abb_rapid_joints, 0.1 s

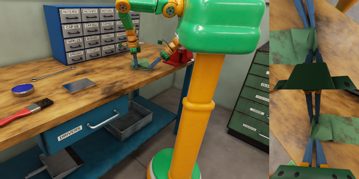R joints 59 -14 -115 80 -142 31 36, 215 230 897, 2 68 -73, 100 -7 -4, 8. L joints 16 99 -65 116 87 -35 -79, 216 320 895, 6 -18 -98, -99 7 -8, 9. Torso joints 899. Camera -830 361 1293, 88 -3 -48, -1 -100 4
T_ROB_R: MoveAbsJ [58.6,-13.6,-114.9,80.3,-142.0,31.3,36.4], vmax, fine, tool0;
T_ROB_R: g_MoveTo 8.4;
T_ROB_L: MoveAbsJ [16.0,98.7,-65.3,115.5,87.4,-35.4,-78.8], vmax, fine, tool0;
T_ROB_L: g_MoveTo 8.7;
Set_torso [899.1];

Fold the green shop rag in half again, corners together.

T_ROB_R: MoveAbsJ [59.5,-14.1,-115.6,78.8,-139.4,30.2,35.0], vmax, fine, tool0;
T_ROB_R: g_MoveTo 8.6;
T_ROB_L: MoveAbsJ [16.2,97.5,-64.7,114.7,86.1,-36.2,-77.8], vmax, fine, tool0;
T_ROB_L: g_MoveTo 3.7;
